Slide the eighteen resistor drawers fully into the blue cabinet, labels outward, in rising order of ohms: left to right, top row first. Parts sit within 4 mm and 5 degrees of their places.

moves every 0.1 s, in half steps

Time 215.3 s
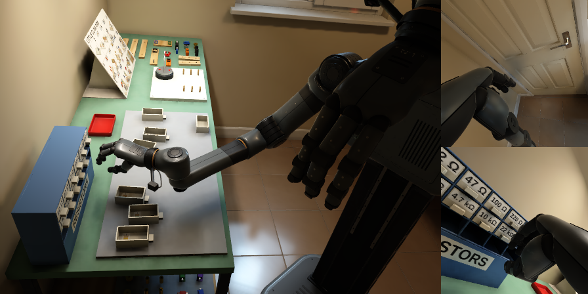C538 R436677445433572518430431518021t517529623i525567625m506565624r487540567e561658479 L538561324501600501576499565096t517513622i529394623m506393625r482393621e634558318

R557510587496488474500i500498500e561500581
R544512597496486474500e549488585
R538514599496486474500e542474591
R536514599496486474500e536460593
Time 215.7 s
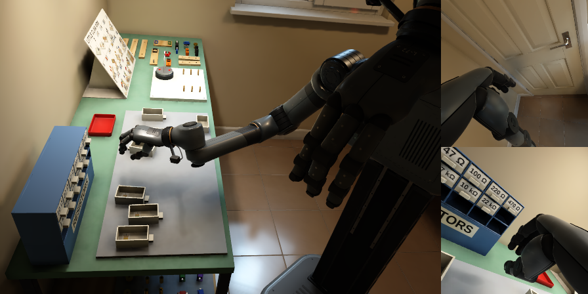C538 R446679462445583511418444513020t517529623i525565625m506565624r487540567e573656498 L538561324500600500576499565096t517513622i529394623m506393625r482393621e634558318

R538512601496486474500e532444595
R540512601498486474500e528432596
R538514599498488474500e522420590
R538514599500488472500
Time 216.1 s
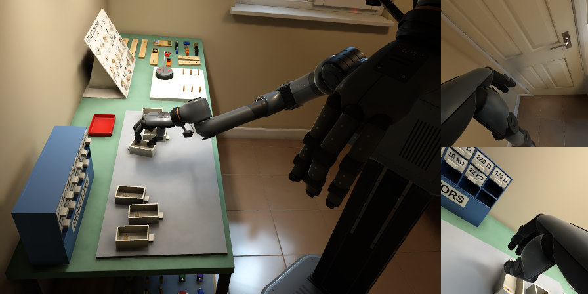C538 R455682484461592504408461505020t517529623i525565625m506565624r487540567e579642518 L538561324500600500576499565096t517513622i529394623m506393625r482393621e634558318

R538514599500486472500
R538514597500486474500
R534516591500488476500
R531520583502490478500
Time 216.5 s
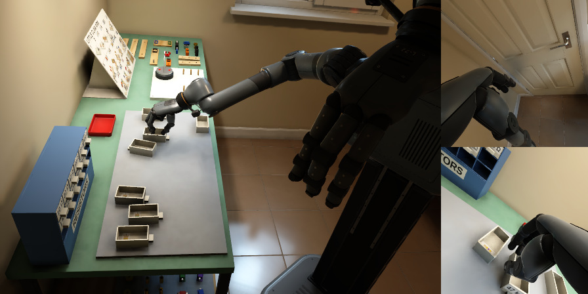C538 R464686508481598500402481495020t517529623i525565625m506565624r487540567e581620532 L538561324500600500576499565096t517513622i529394623m506393625r482393621e634558318

R525522564502492484500e482422520
R517520544500496490500
R508512522
hold
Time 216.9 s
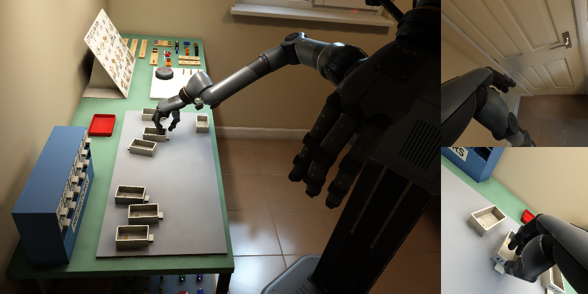C538 R468690519489599500401489491020t517529623i525565625m506565624r487540567e578608535 L538561324500600500576499565096t517513622i529394623m506393625r482393621e634558318

hold
hold
hold
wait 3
R500516498t500503501i499494500m500496501
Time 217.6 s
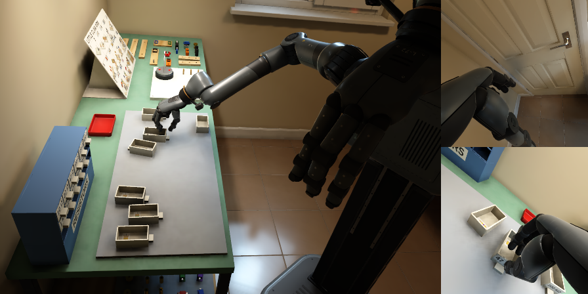C538 R468690518489599500401489491020t517529623i525565625m506565624r487540567e578608535 L538561324500600500576499565096t517513622i529394623m506393625r482393621e634558318

R500530498
R500532500t500504500i499494499m500495500
R500526502t500506500i499494500m500494500
R500514500t500506500i499495500m500494500
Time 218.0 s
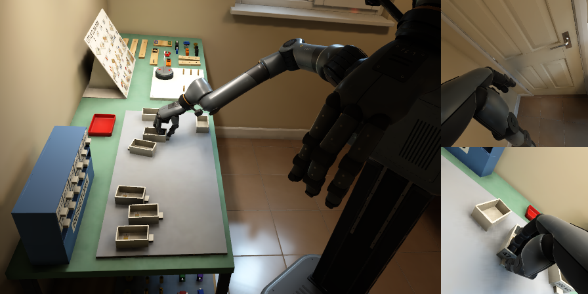C538 R468697518489599500401490491008t517534624i524557625m506559625r487540567e578613534 L538561324500600500576499565096t517513622i529394623m506393625r482393621e634558318

Rt500505500i500495500m500495500
Rt500505500i500495500m500494500
R500494498t500506500i500497500
R498474494t501507497i500496498m500497498
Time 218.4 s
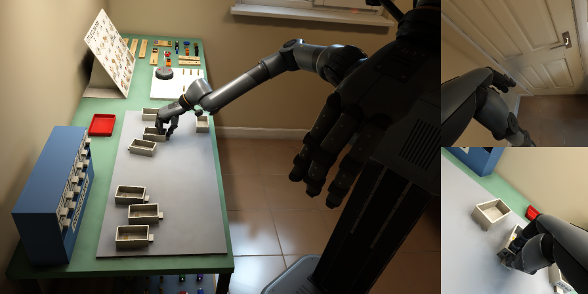C538 R468696518489599500401489491000t516537624i524554626m506554626r487540567e578614534 L538561324500600500576499565096t517513622i529394623m506393625r482393621e634558318

R496450486t503521491i499489495m500492494r500500497
R492430472500498500500t505532483i499483491m500486490
R485422454500498502500t505534481i498481490m500484490r500500497
R475440430500498504500r500500497
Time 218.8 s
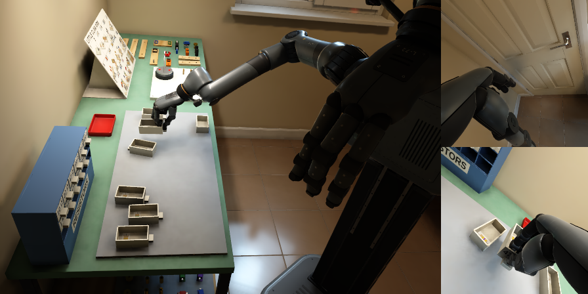C538 R466681510488599500401488490000t516540623i524554624m506553624r487540564e578607535 L538561324500600500576499565096t517513622i529394623m506393625r482393621e634558318

R466464411500498504500t506533483r500500497
R462476401498496504500r500500497
R462478399498496506500r500500497e452522477
R464478401
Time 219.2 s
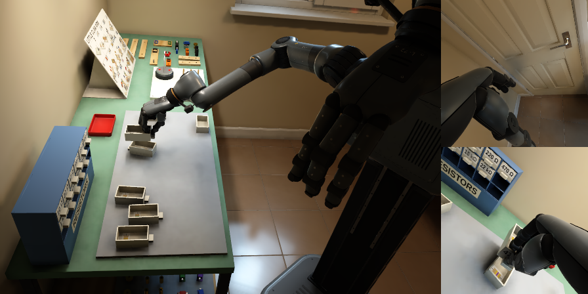C538 R457676489485599499402485488000t516540623i524554624m506553624r487541560e569611531 L538561324500600500576499565096t517513622i529394623m506393625r482393621e634558318

R464476401498498506500r500501497
R464476401498496506500
R464476403498496506500
R462478409500498506500i498480491m500484491r500501499
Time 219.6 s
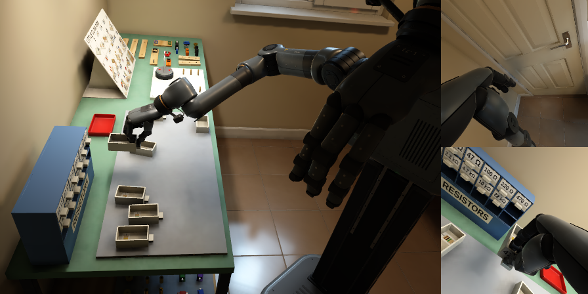C538 R450672470481598498403481486000t516540623i524554624m506553624r487541557e558616524 L538561324500600500576500565096t517513622i529394623m506393625r482393621e634558318

R461482419498498506500
R461486445
R464492473
R478498492
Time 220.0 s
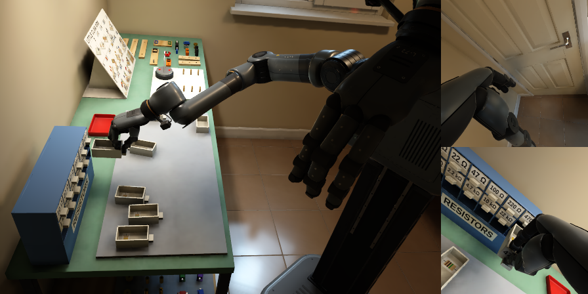C538 R441669457479598497403479486000t516540623i524554625m506553624r487542557e549620515 L538561324500600500576499565096t517513622i529394623m506393625r482393621e634558318

hold
hold
R502498500
hold
hold
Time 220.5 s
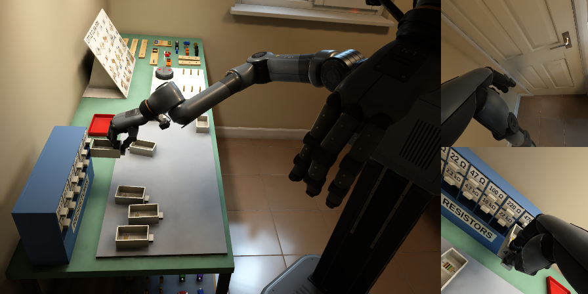C538 R441669457479598497403478486000t516540623i524554625m506553624r487542557e548620515 L538561324500600500576499565096t517513622i529394623m506393625r482393621e634558318

R494500500498500496500
R486498500498500492500
R484496498498500494500
R486498498
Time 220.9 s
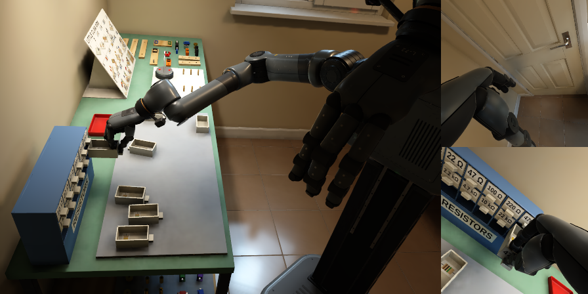C538 R438669457482598495403482486000t516540623i524554625m506553624r487542557e546619513 L538561324500600500576499565096t517513622i529394623m506393625r482393621e634558318

R486500498
R484498500
R478498498
R472498498500500502500
